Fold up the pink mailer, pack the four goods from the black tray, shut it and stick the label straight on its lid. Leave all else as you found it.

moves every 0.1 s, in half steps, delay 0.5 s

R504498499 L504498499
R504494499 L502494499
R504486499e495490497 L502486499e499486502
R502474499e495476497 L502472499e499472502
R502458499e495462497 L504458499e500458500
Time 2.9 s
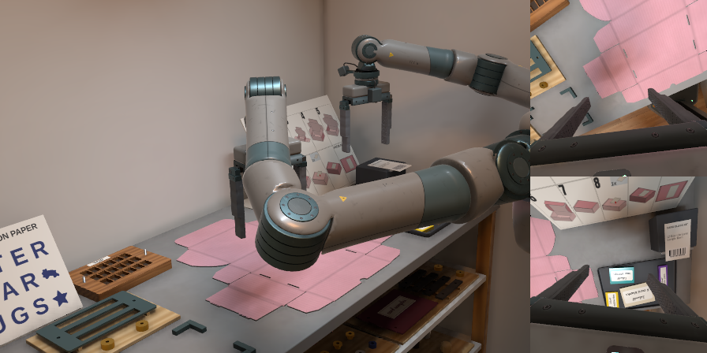C518 R564618685500600500586500552128e647570682 L497623554500600500585500552128e507593479

R504446499e495450497 L504446499e500444500
R503434497e494440495 L504434499e499436502
R503426497e494434493 L504426499e497430503
R504430499e494438493 L504428499e499434502
R504440499e494446495 L504438499e499442502
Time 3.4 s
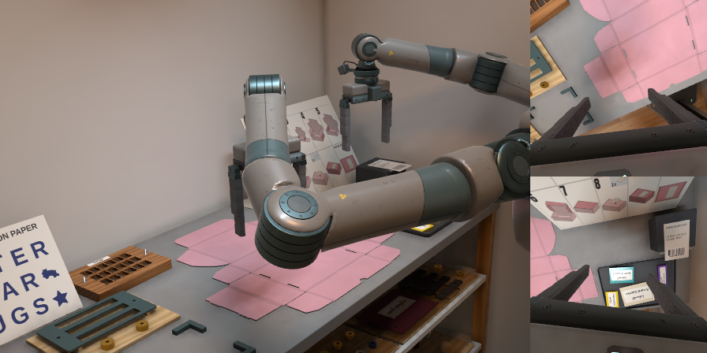C518 R564616685500600500586500552128e647567682 L497621555500600500585500552128e507590479

R504444499e494450495 L504444499e499444502
R502448499e495452497 L502446499e499448502
R502446499e495448497 L504446499e499444502
R504444499e495446497 L504442499e500442500
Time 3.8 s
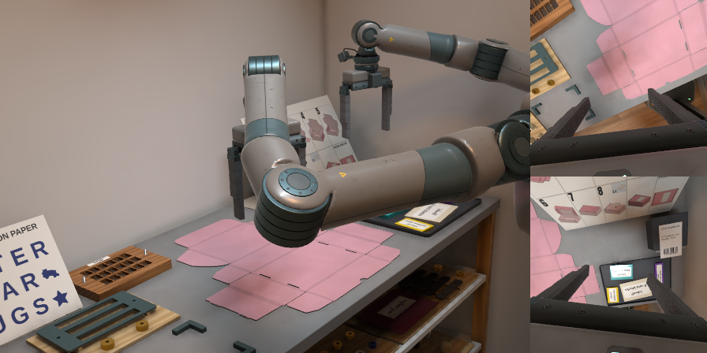C518 R564605685500600500585500552128e647556682 L497610555500600500585500552128e507579479

R504442499e495446497 L504442499e500440500
R504440499e495444497 L504440499e499440502
R504440499e495444497 L502440499e499438502
R504438499e495442497 L502438499e499438502
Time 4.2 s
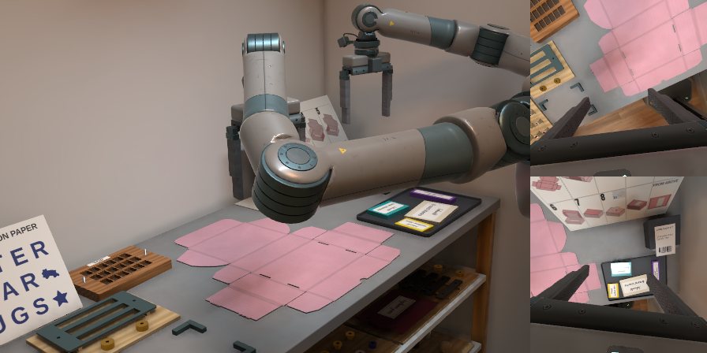C518 R564596685500600500585500552128e647548682 L497601554500600500585500552128e507571479

R504440499e495442497 L504440499e500438500
R504440499e495442497 L504438499e500438500
R504444499e495446497 L504444499e500440500
R504454499e496452499 L504452499e500446500
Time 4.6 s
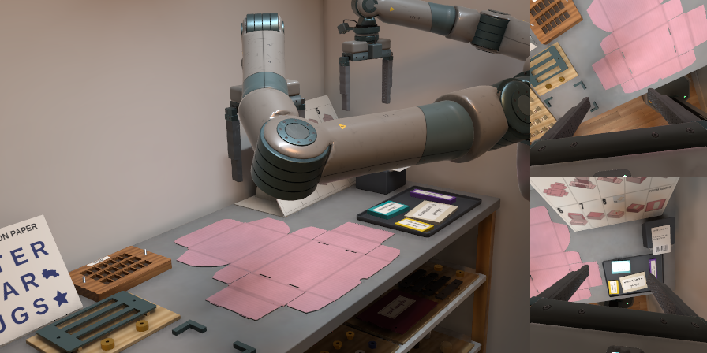C518 R564587685500600500586500552128e647538682 L497592554500600500585500552128e507561479

R504468499e498464499 L504466499e498462501
R504482499e495482497 Le500478500
hold
hold
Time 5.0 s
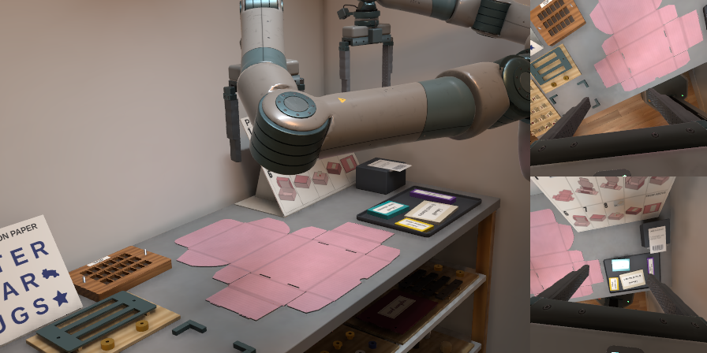C518 R564577685500600500585500552128e647529682 L497582554500600500585500552128e507552479

hold
hold
hold
B499503501
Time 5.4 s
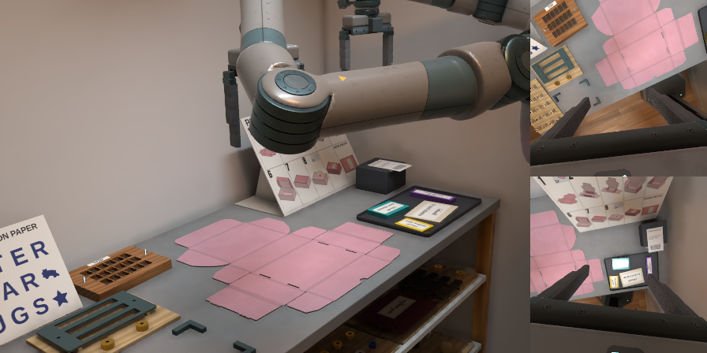C518 R564573685500600500586500552128e647524682 L497578554500600500585500552128e507547479

B496509504
B492518509
B487528514
B483537518
B480544521
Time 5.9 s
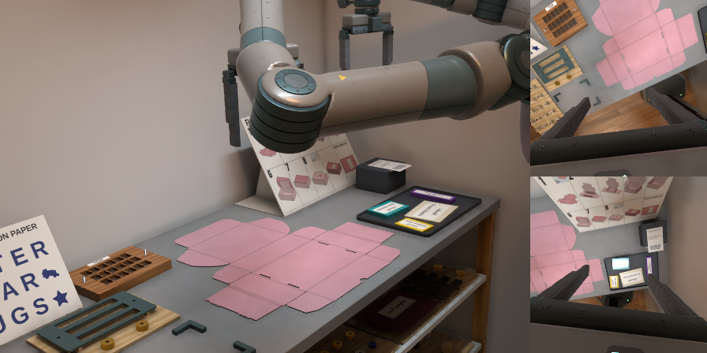C518 R564572685500600500585500552128e647524682 L497577554500600500585500552128e507547479

B477550524
B475555527
B473558529
B472560530
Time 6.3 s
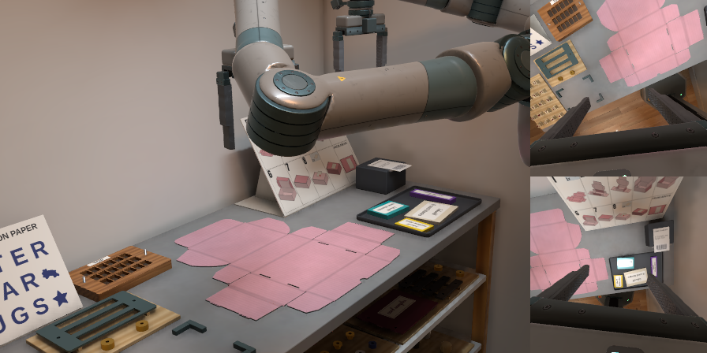C518 R555573675500600500584500554128e636524672 L492577542500600500584500555128e503548463

B472560529
B473559529
B474556528
B476553526
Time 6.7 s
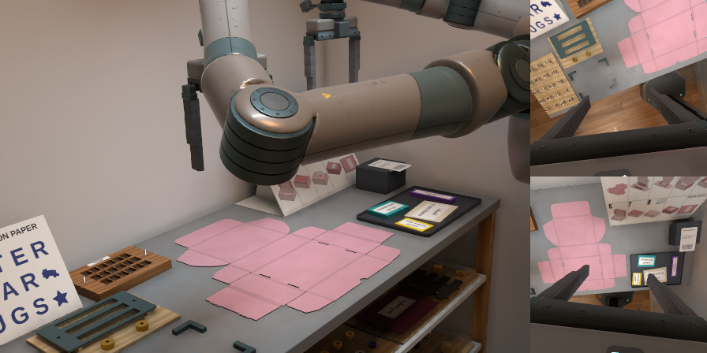C518 R533572646500600500580500560128e612524649 L479577510500600500580500561128e497547431

B478547523
B482540520
B486532516
B490524512
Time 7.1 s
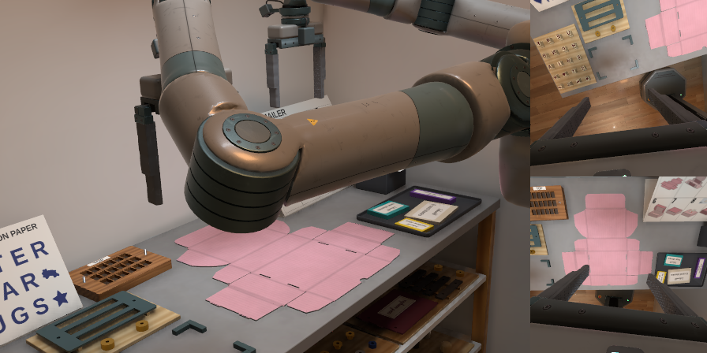C518 R510572611500600500574500567128e590524622 L468577471500600500574500567128e492547395

B493514507
hold
hold
hold
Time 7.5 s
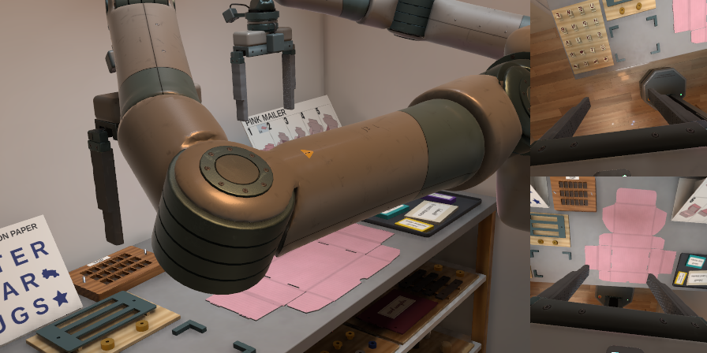C518 R494572584500600500570499572128e575524602 L462577441500600500570499572128e491547369

hold
hold
hold
hold
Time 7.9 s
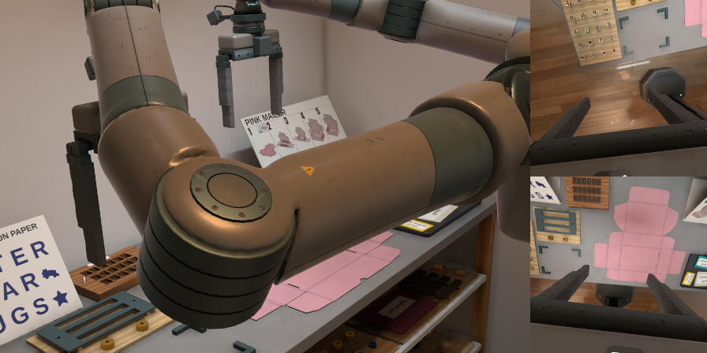C518 R491572577500600500569499573128e572524597 L461577433501600500568499573128e491547364

hold
hold
hold
hold
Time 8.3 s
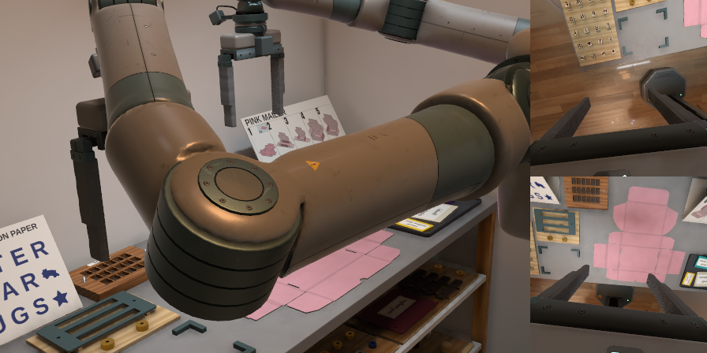C518 R491572577500600500569500573128e572524597 L461577434500600500568500573128e491547364

hold
hold
E496500
E479501
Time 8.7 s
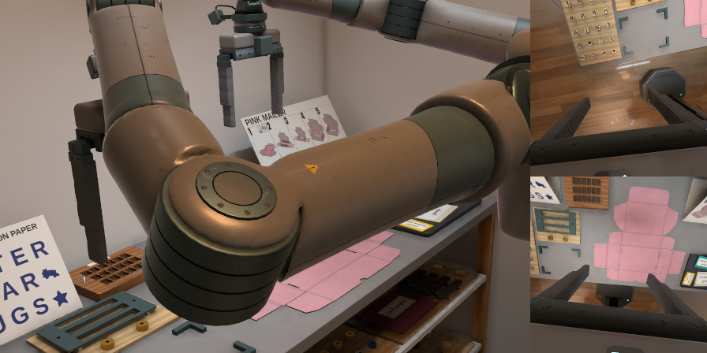C518 R491572577500600500569500573128e572524597 L461577434500600500568500573128e491547364

E450502
E416503
E385503
E364504
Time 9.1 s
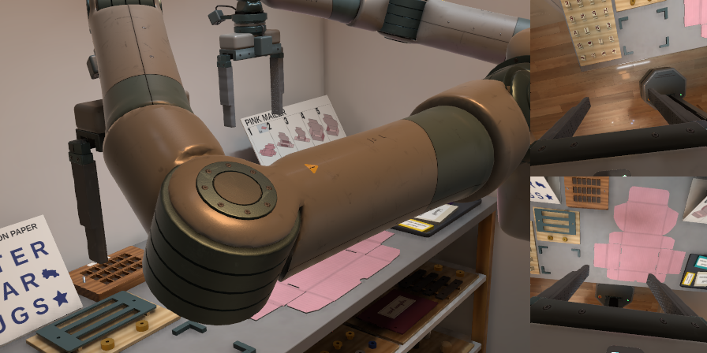C518 R491572577500600500569500573128e572524597 L461577434500600500568500573128e491547364

E357504
E363504
E383504
E413503
